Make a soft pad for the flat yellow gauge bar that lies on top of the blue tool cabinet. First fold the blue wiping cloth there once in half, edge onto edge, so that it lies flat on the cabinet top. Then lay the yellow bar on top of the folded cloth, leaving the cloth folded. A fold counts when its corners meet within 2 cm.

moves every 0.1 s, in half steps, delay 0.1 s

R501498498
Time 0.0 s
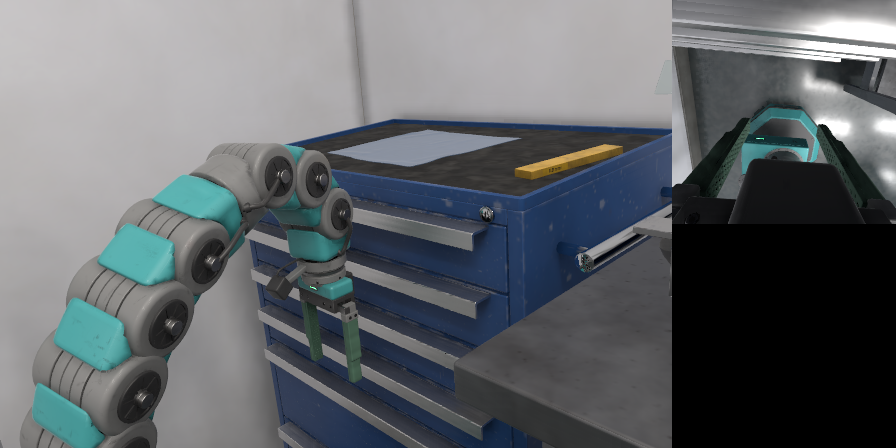C517 R486616441500600500563500422080e452545393

R499486509506500494500
R497464522514498483496
R490446534518498476500
R481438543521498475496
R476436551524498475500
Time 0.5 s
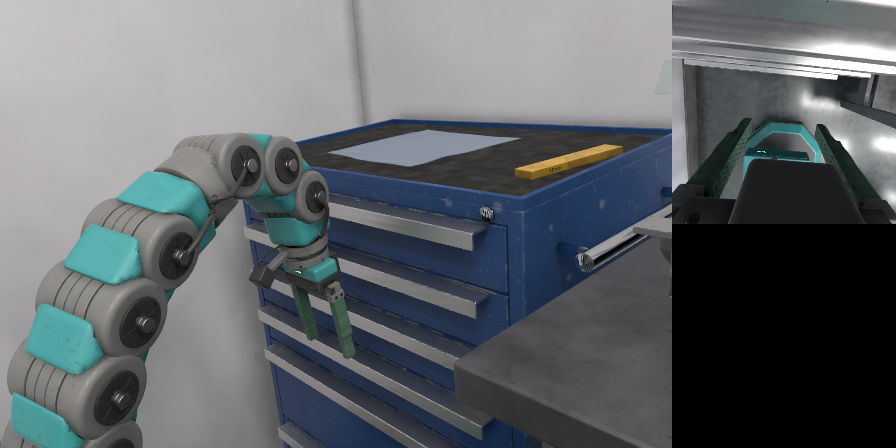C517 R485607447513599510564499423072e444543391

R471434555521498475497
R469434558520498477500
R467434562520498480496
R468434560520496480500
R469432558519496479497
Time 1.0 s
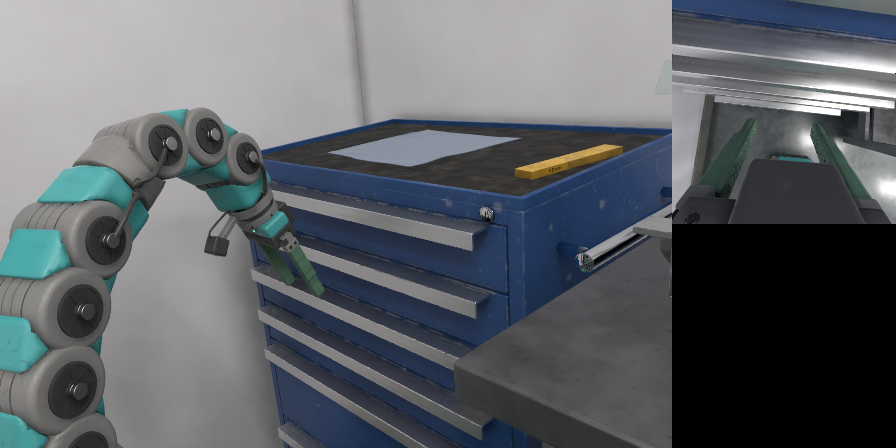C517 R476589464534590528565500424065e427540391

R472428558520498480500
R474426557520498480500
R479424551520496480500e483494508
R485416545520496480500e500492500
R492436531514498485500e502494501
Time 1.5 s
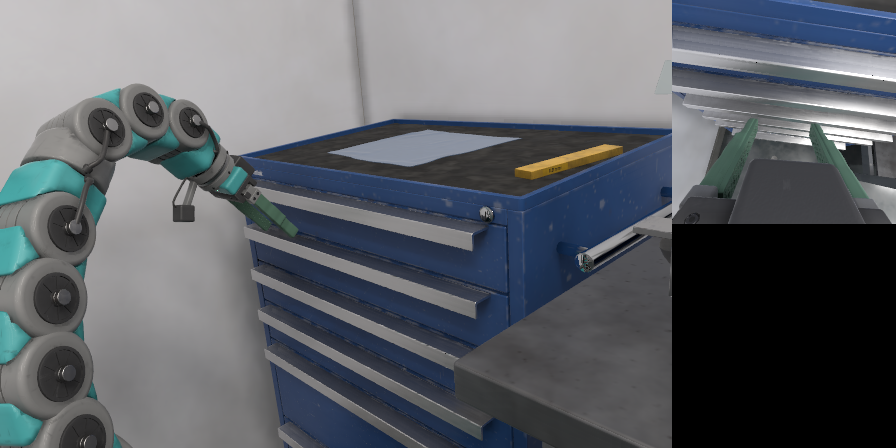C517 R468568479549576544567500426062e416539395

R498474513507500493503e500498500
hold
hold
hold
R503500499500500500503
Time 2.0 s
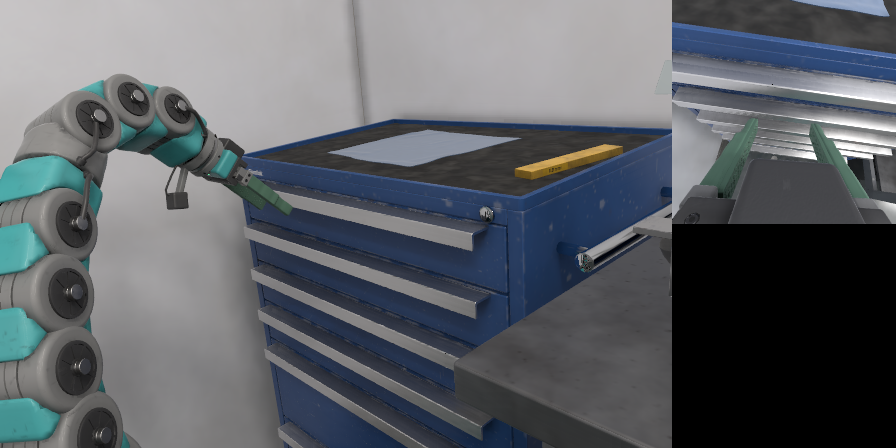C517 R468562481552571548567500426064e417538395

R501498498500500500495
hold
R501500498
hold
hold
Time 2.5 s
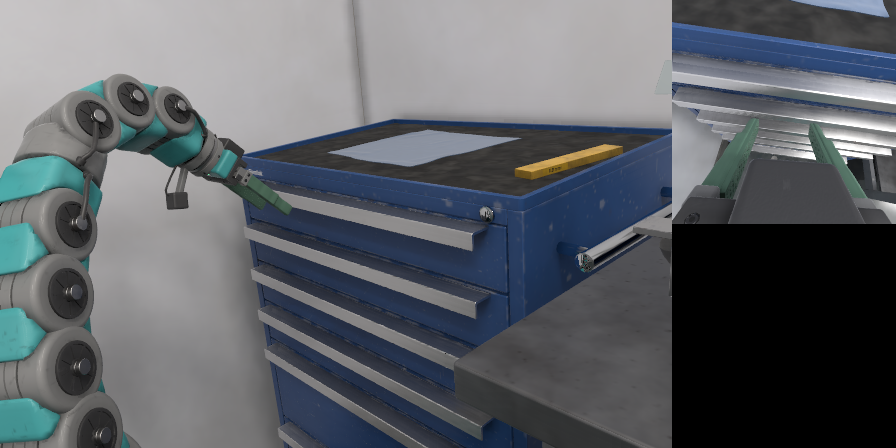C517 R468562481552571548567500426060e417538395

hold
hold
R503498499
R504498498
hold
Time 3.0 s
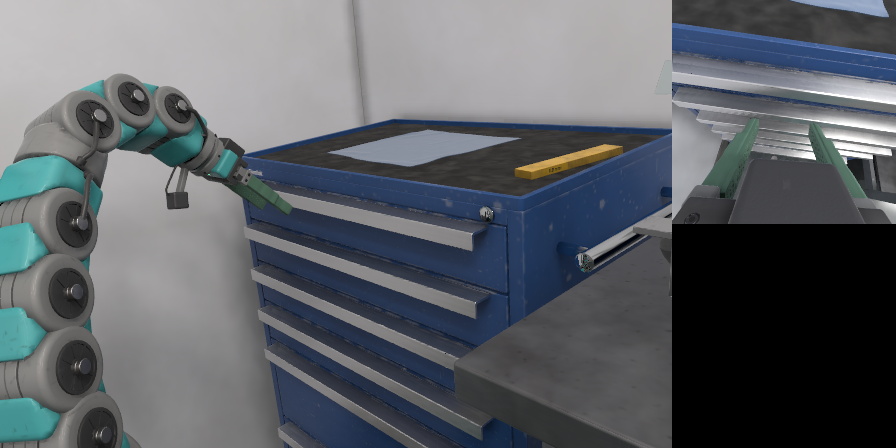C517 R468562482552571547567500426060e417538395

hold
hold
hold
R501490498e499492502
R501476498e499478502
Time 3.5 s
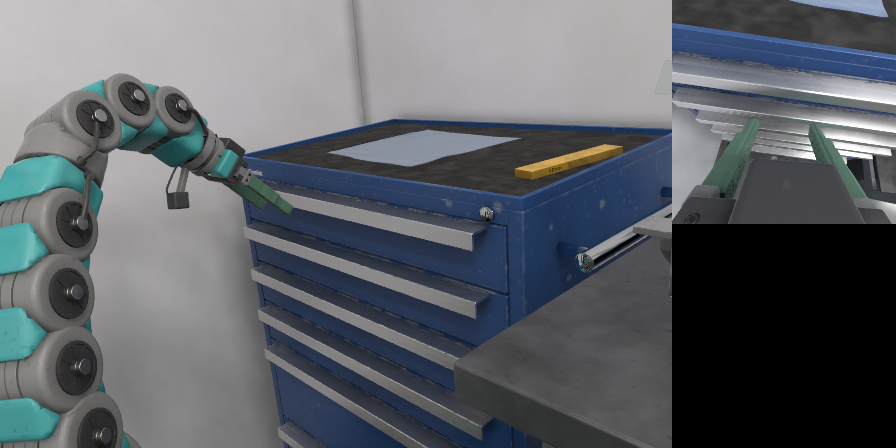C517 R468562481552571547567500426060e417538395

R501462498e502464501
R501450498e501458503
R502448501e499456504
R502452501e501456503
R501454498e500458500
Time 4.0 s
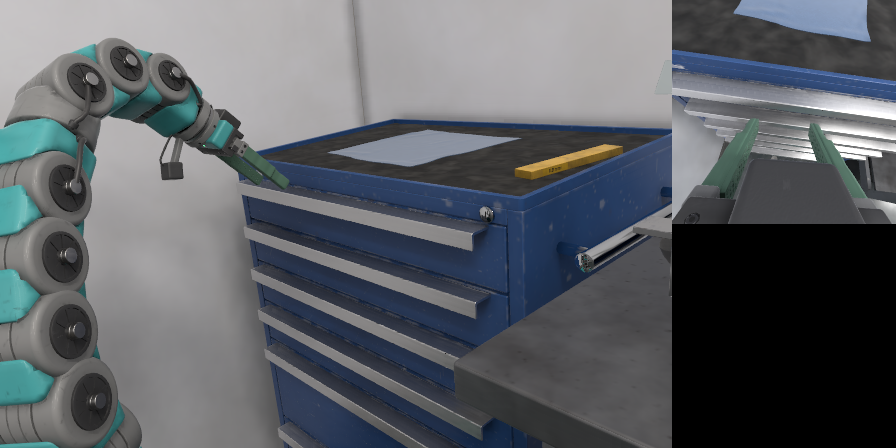C517 R468550482552571547567500426060e417529396

R501458498e498460499
R501460498e498460499
R501460498e498460499
R501458498e500460500
R503464499e498462499
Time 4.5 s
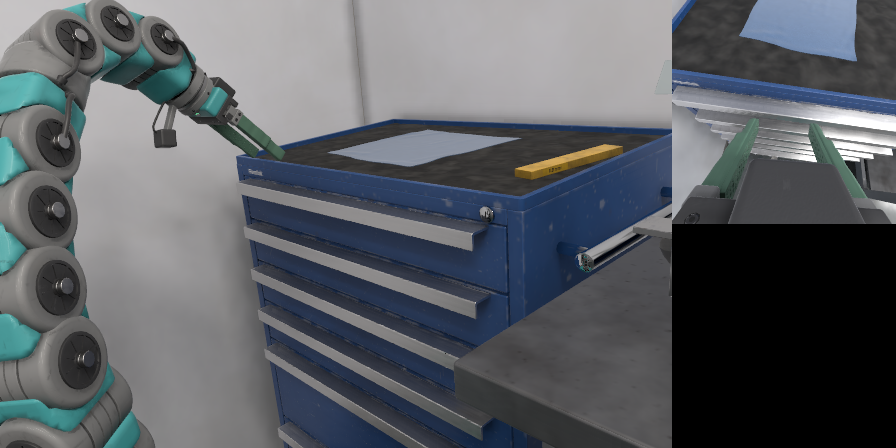C517 R468539481552571547567500426060e417517396

R503476499e498466496
hold
hold
hold
hold
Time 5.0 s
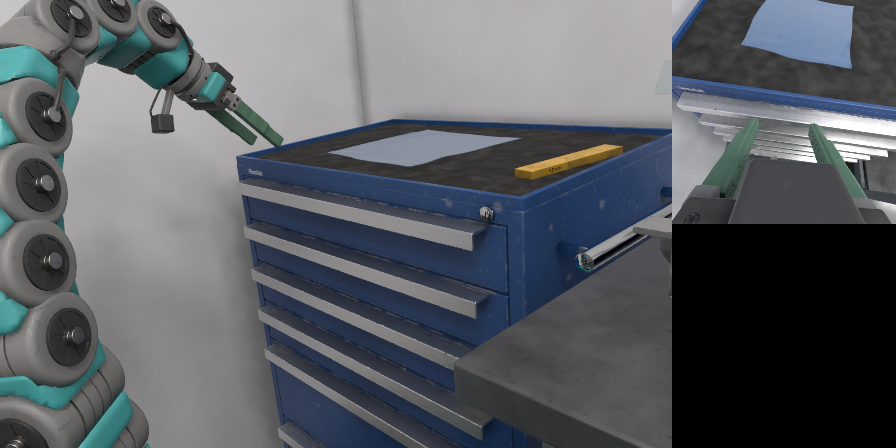C517 R468535481552571548567500426060e417511395

R514496533501502498494
R525494567502502497487
R534498587505502496500
R537502589506504494482
R537504589506504494500
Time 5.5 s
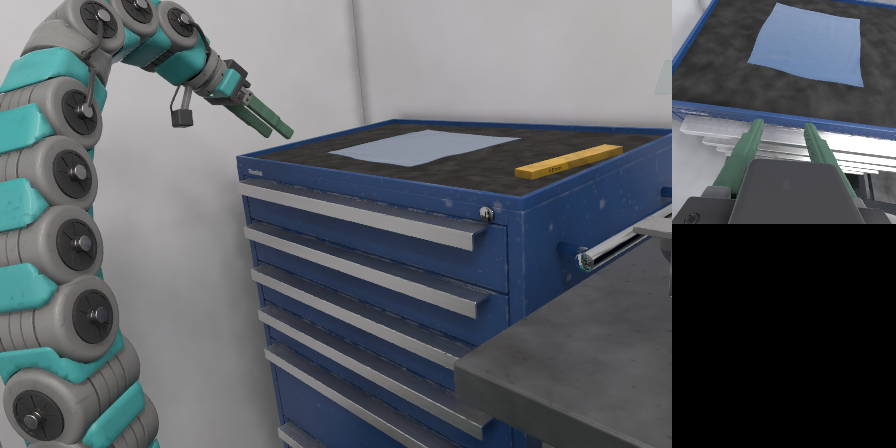C517 R472534494554569548566500425049e420512407

R539506590506502494493
R540510588506502494500
R541512587507502493495
R542516585507502493500
R545518585506502494495
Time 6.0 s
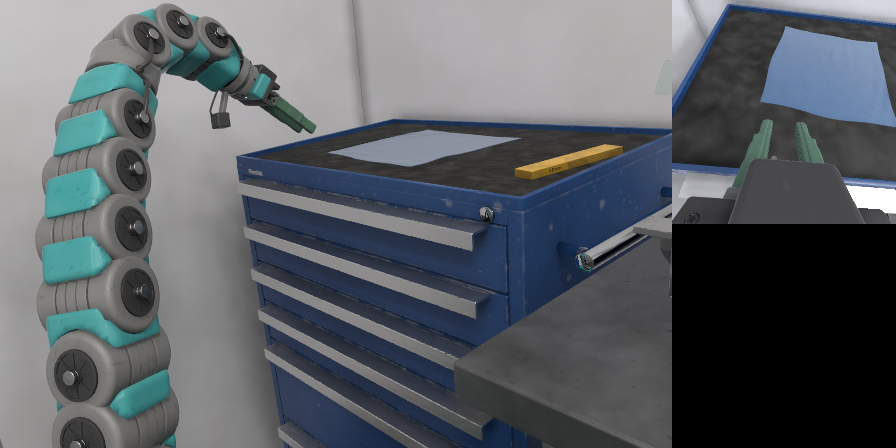C517 R484537520559565548563499423028e426517432

R547522581505502496500
R548528572
R546526554504500498500
R538522537
R521512519
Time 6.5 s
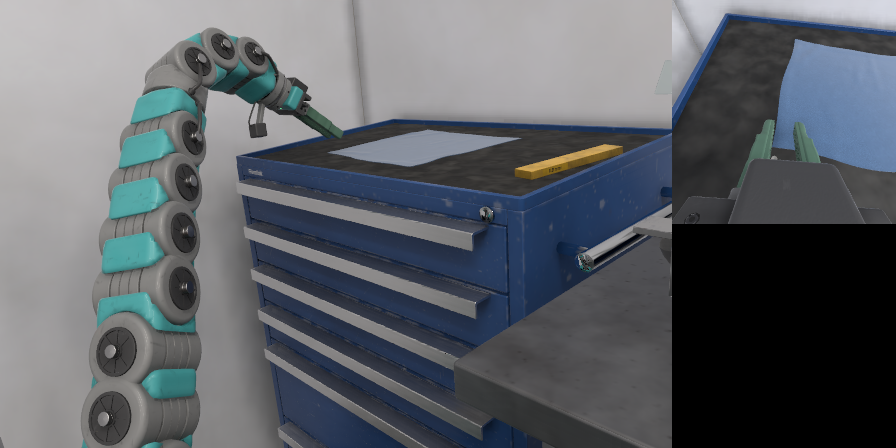C517 R496544539561563548562500421023e436527453

R507500504501500498503
R501494496
hold
hold
R499498497501500498497
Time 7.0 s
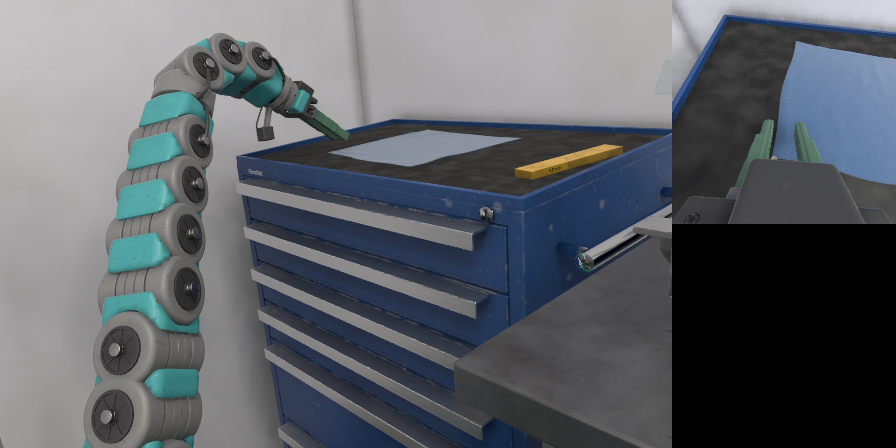C517 R498545541562562548562500421026e438529455

hold
hold
R499498497502500501506
R499498497502500501514
hold
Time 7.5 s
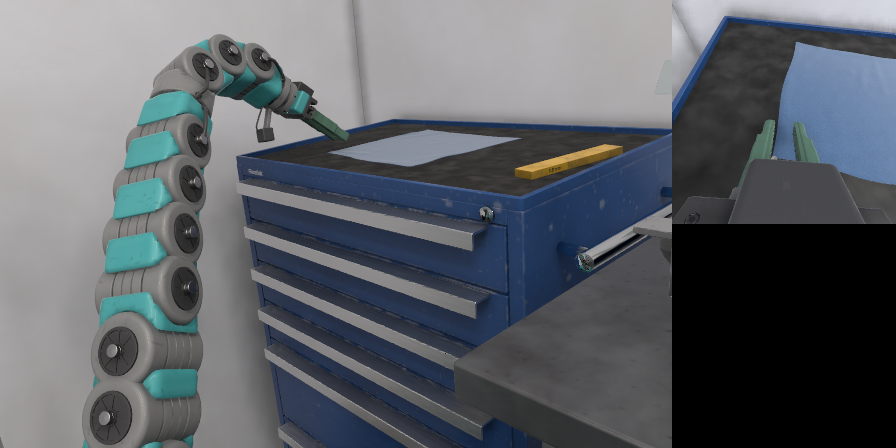C517 R497546541562561549562500421022e437528454

hold
hold
R499496497500500500497
hold
hold
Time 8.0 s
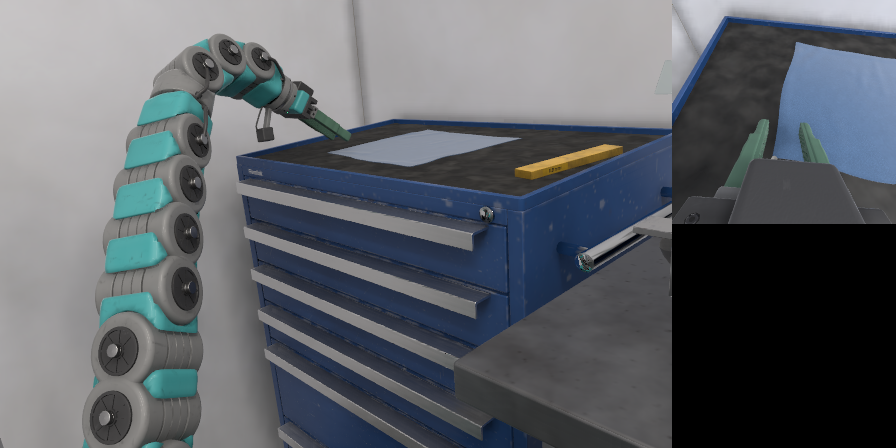C517 R497545541562561549562500421036e437528454

hold
hold
hold
R499508490496500507500
R498518484491500511500
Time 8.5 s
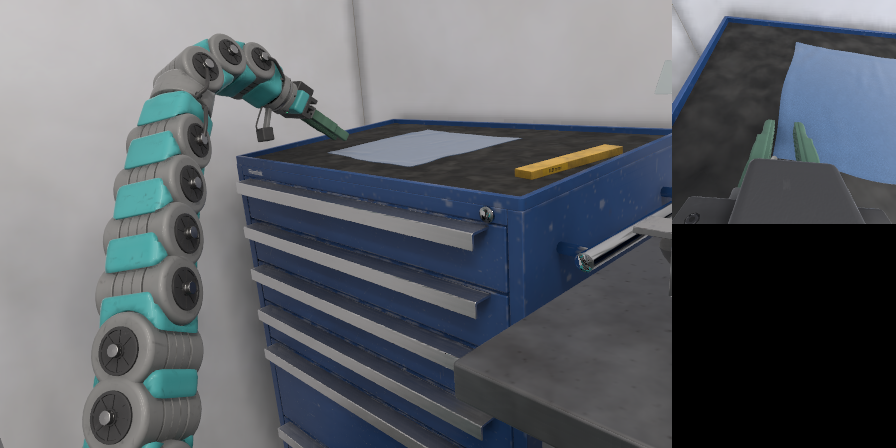C517 R497546541562562549562500421022e437528454

R500520488492500509500
R500516493
R498514496498500503500
R498508496
hold
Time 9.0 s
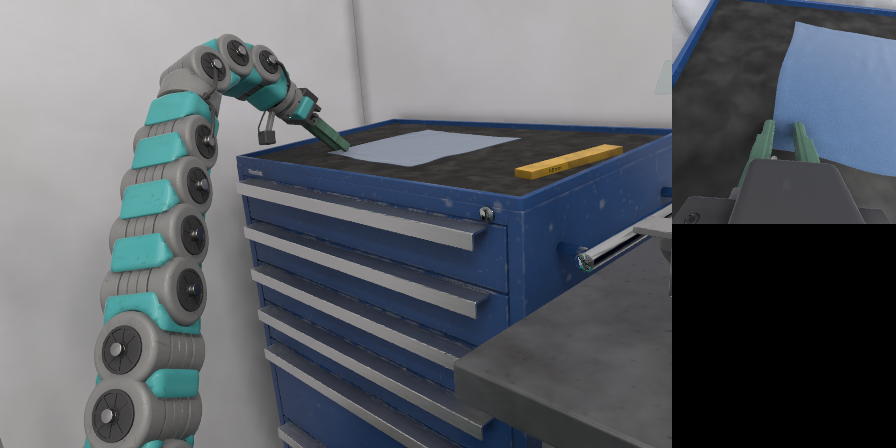C517 R497551539558568545562500421022e439529455

hold
hold
R501502498500500500490
R501500498500500500490
R501500496499500502490
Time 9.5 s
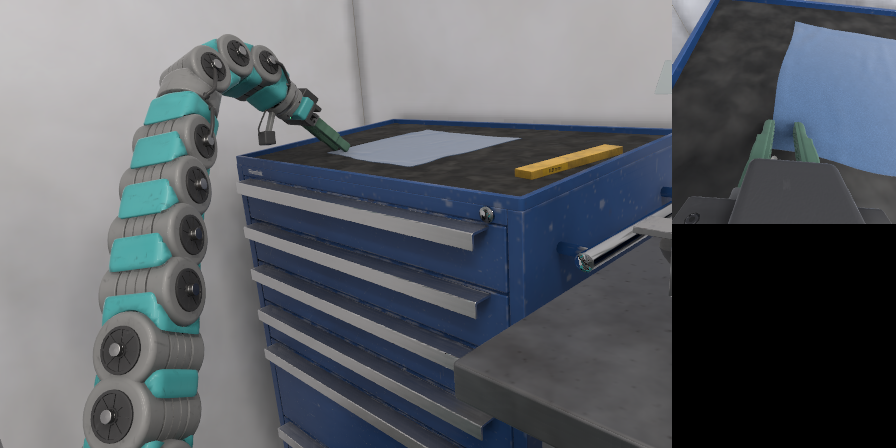C517 R497551539558568546562500421022e439529455

R501500496499500502490
R502500494500500500494
R502500494498500499494
R503500495498500499494
R502500497500500500495
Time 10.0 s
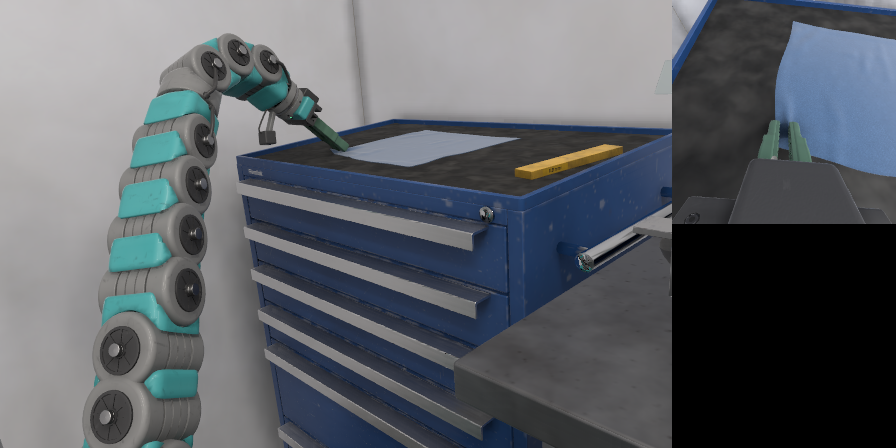C517 R498551538558568545562500421006e440529454

hold
R502500497
hold
hold
hold
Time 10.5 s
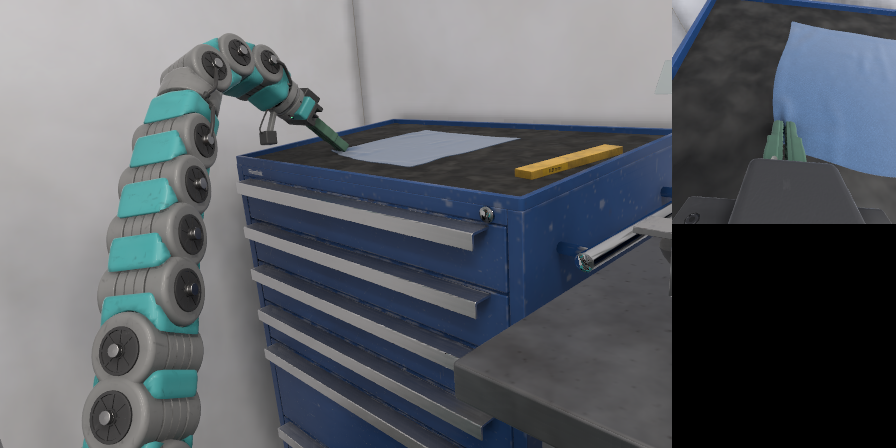C517 R498551538558568545562500421003e440528454

hold
hold
R510484492502500497500
R523468487506498494500
R540456479507500493500
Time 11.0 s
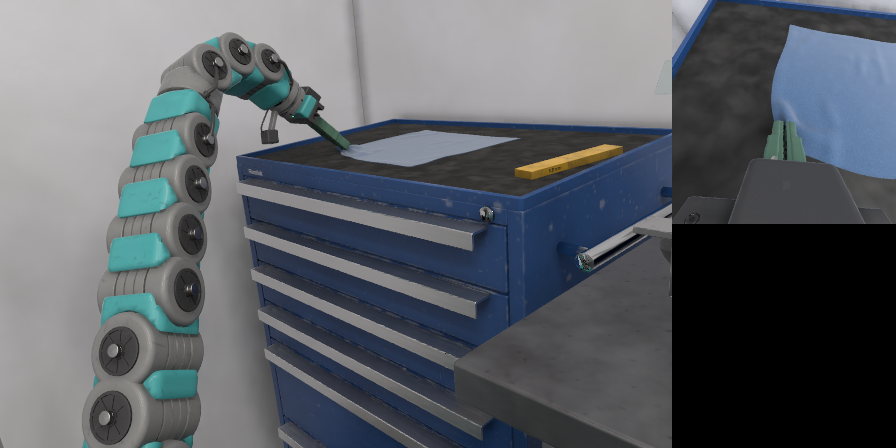C517 R500549537559567546562500422002e440528453

R552454472507502493500
R564462468508504498500
R571470461511508502500
R576488461511514505500
R575502463513518509500
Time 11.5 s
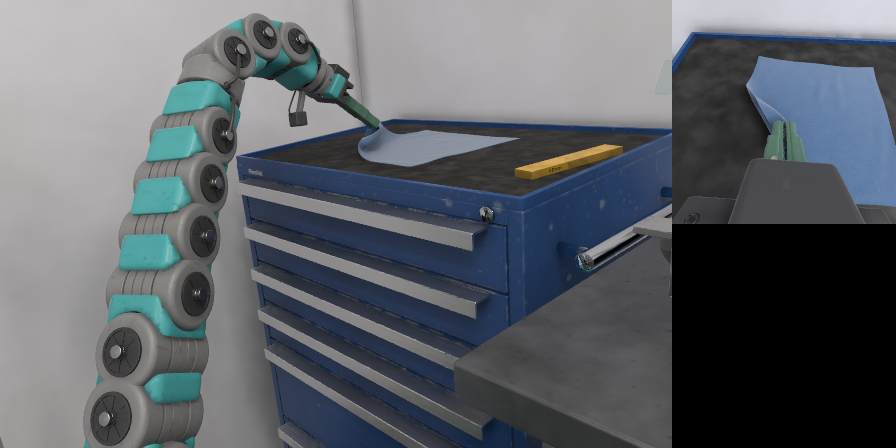C517 R516539529562562549558505419002e448526448

R569508461517522514500
R558506459519526515500
R540504457519526515500
R527502455519526515500
R516498453521526516500
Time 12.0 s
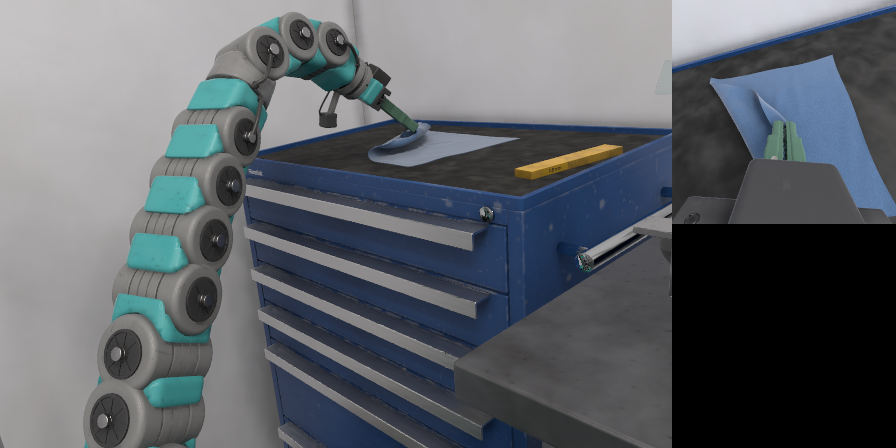C517 R532541518564563545537526411002e457525443

R511500454521526516500
R508500455520526513500
R505498456520526513500
R504504454519526515500
R504502450519528515500
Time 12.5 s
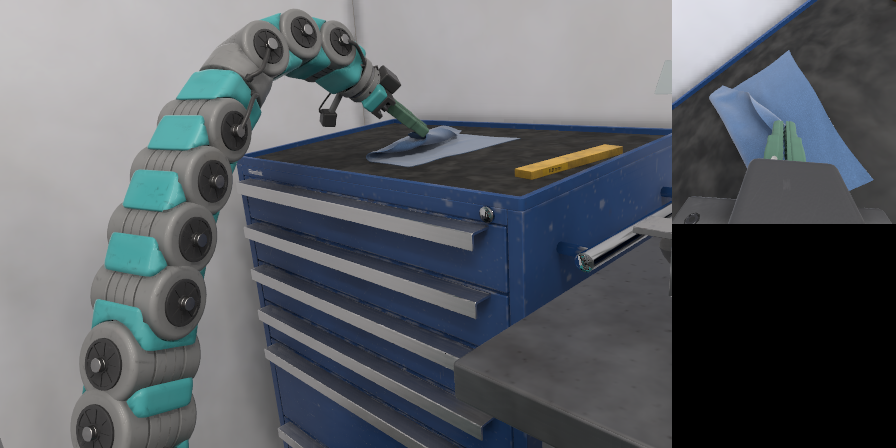C517 R535542507566563541510547412002e456522433

R497500446520528513500
R487506446520524513500
R472512444514518512500e474486445
R461516446509512508500e468486443
R470510469504506505500e476492467
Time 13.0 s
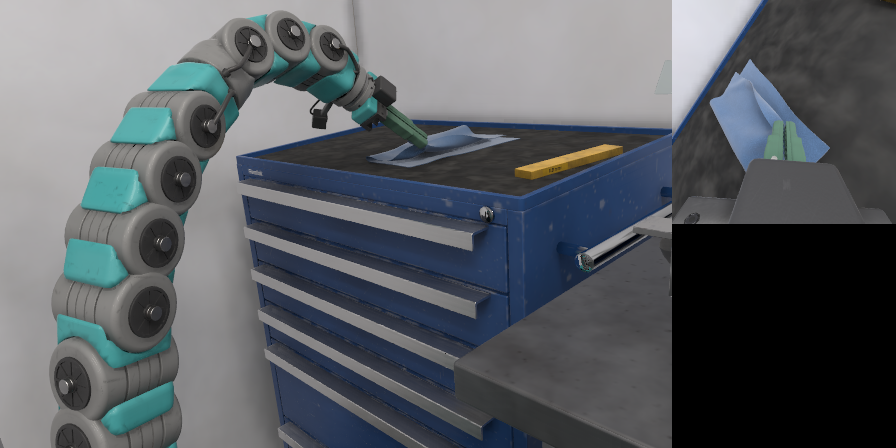C517 R531545492567564537486561422002e450518421

Re493498493
R501500498
R501500498
hold
hold
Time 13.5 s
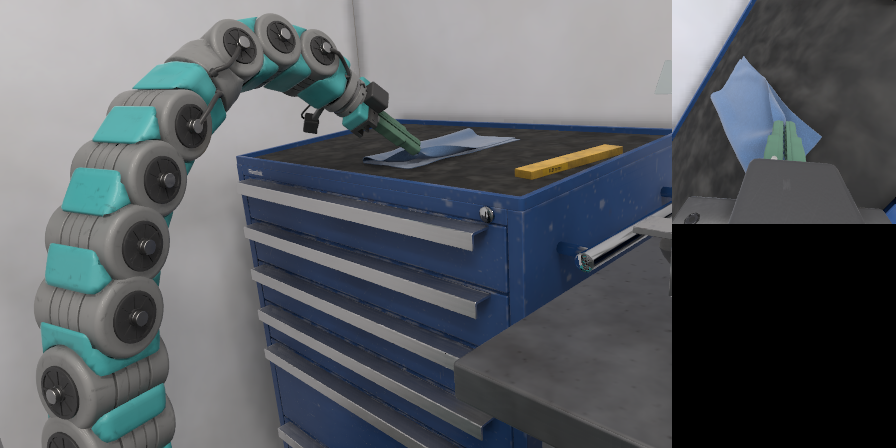C517 R528546490567565537484561422002e447517416

R498498496512506508500
R496500492525510514500
R497500491528502519500
R498502492529492521500
R499502494526484522500
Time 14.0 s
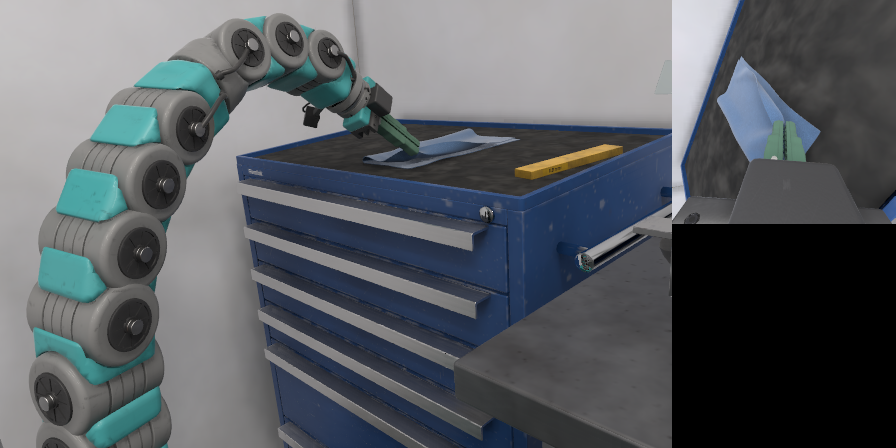C517 R528546489561565546475571434002e449516411

R499500494522480521500
R501502498520480525500
R503504499516480523500
R501502498510486514500
hold
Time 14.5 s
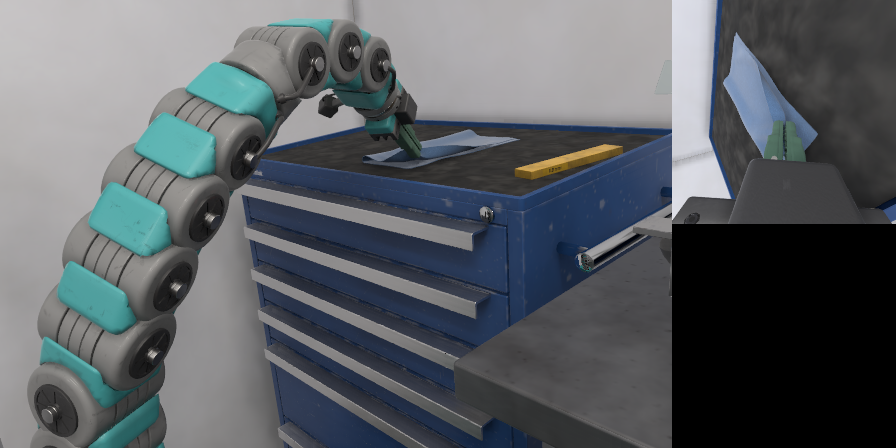C517 R528547489537564567470576443002e464520397

hold
hold
R499498497500500500512
hold
hold
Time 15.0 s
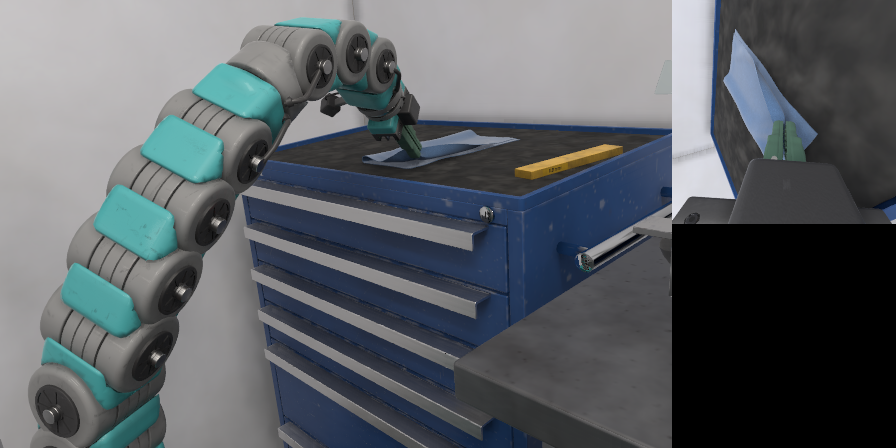C517 R528547489536564568470577443002e466520396

hold
hold
hold
R499498497500500500507
R501490496494496491500
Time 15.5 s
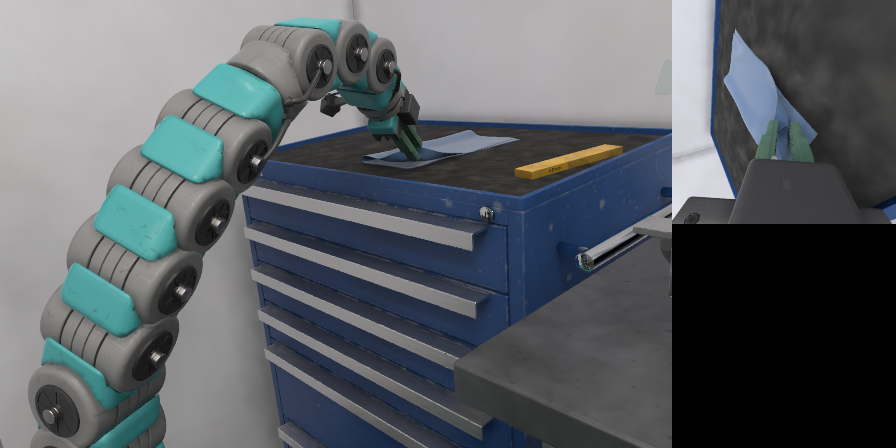C517 R528547489536564568470577443018e466520396

R501480491488490478506
R500480493484488473500
R501484496483486472506
R500488500483486472500
R498488499482486474505
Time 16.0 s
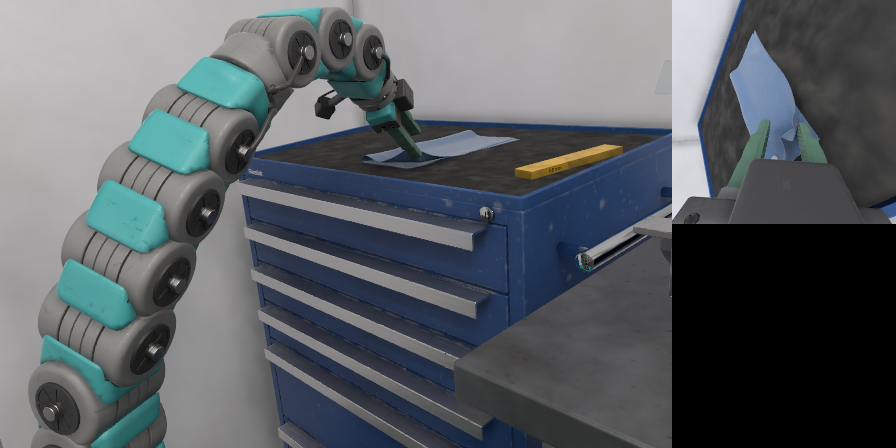C517 R528543488542565564489573433033e463518398

R498490499482486474500
R502492501480486475505
R502494501480488475500
R501494503479488474505
R500492500478486476500
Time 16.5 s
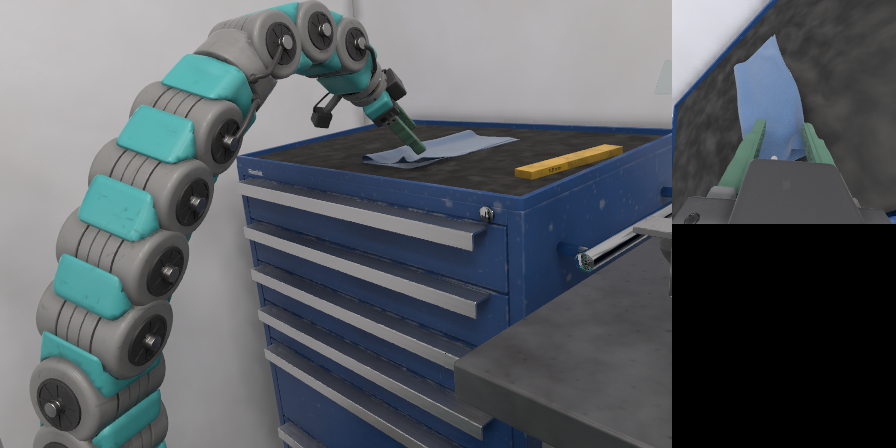C517 R528542489551564557518557420047e458517402

R502494501478486476500
R501496503477486477500
R501496503477486477500
R499496502475486479500
R497494501475486479505
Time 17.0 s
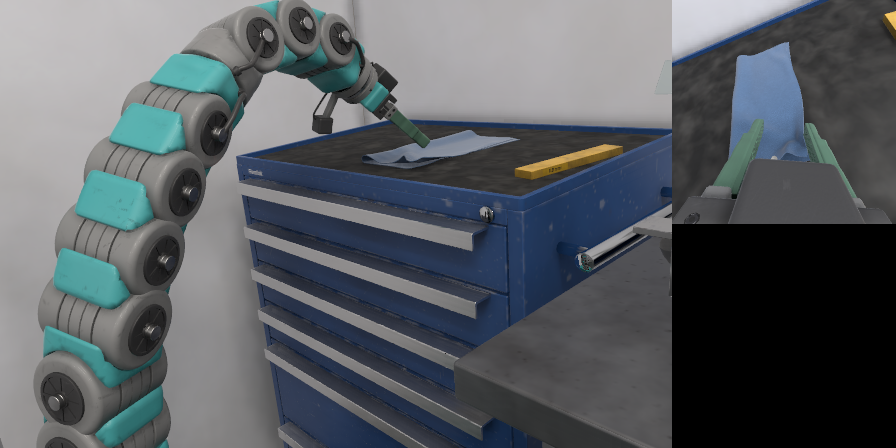C517 R528541490558564550539531414048e455516408

R499496502475486479500
R499498502476488482500
R498498499483492489500
hold
R499496497498500499497
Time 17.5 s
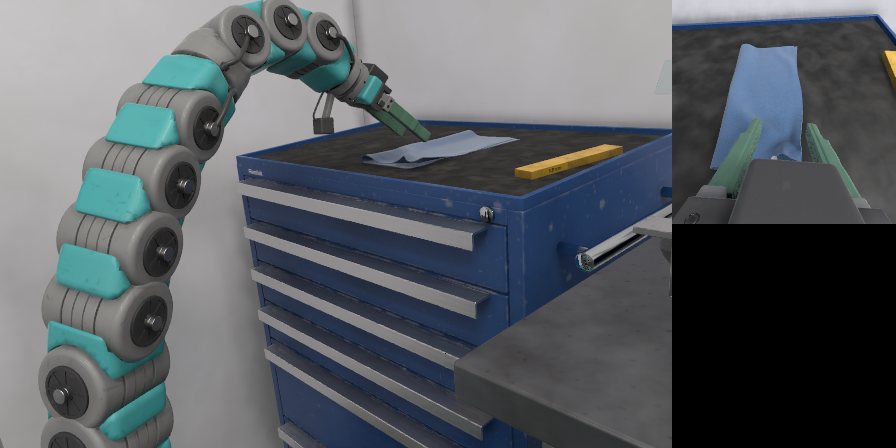C517 R528540491563565543552507415053e451516413

hold
hold
R501498496503500499507
hold
R499498497500500500500
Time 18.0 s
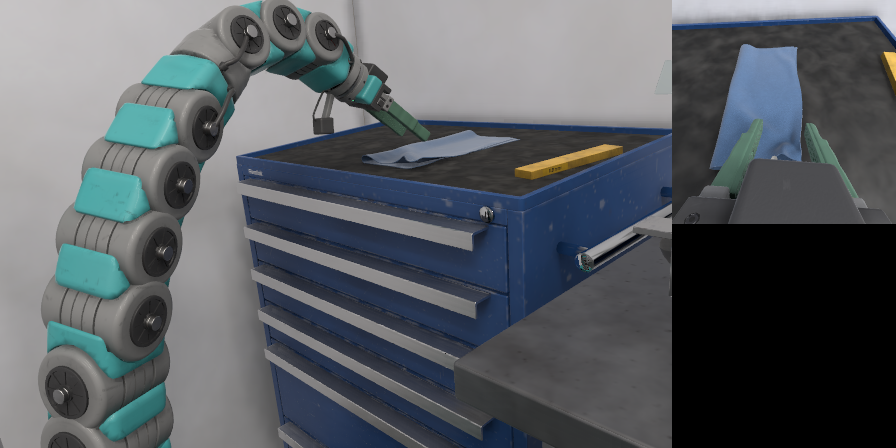C517 R528540491563564544551507415050e451516413

hold
hold
hold
R498510492494496498500
R497524486487494498500
